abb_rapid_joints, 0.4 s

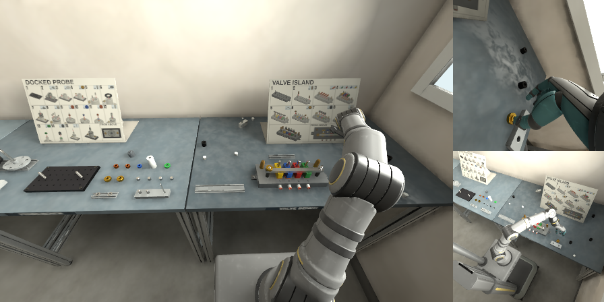R joints 38 32 8 73 -46 73 68, 422 -359 71, -26 0 -97, -2 -100 0, 25, tips 13 13 105, 13 65 105, 5 37 63. Torso joints 425. Base. Camera 22 156 552, 72 -2 -69, -3 -100 0
MoveAbsJ [38.0,31.5,8.4,73.4,-45.7,72.7,68.4], vmax, fine, tool0;
g_MoveTo 25.4;
Set_thumb [12.7,13.0,104.6];
Set_index [12.9,65.2,105.1];
Set_middle [5.1,36.8,62.8];
Set_torso [425.4];
Set_base [0.0,0.0,0.0];

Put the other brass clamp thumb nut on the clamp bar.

MoveAbsJ [31.8,47.2,5.2,55.1,-51.6,89.2,58.1], vmax, fine, tool0;
Set_thumb [12.8,13.0,104.7];
Set_index [12.9,65.4,105.1];
Set_middle [5.0,36.8,62.2];
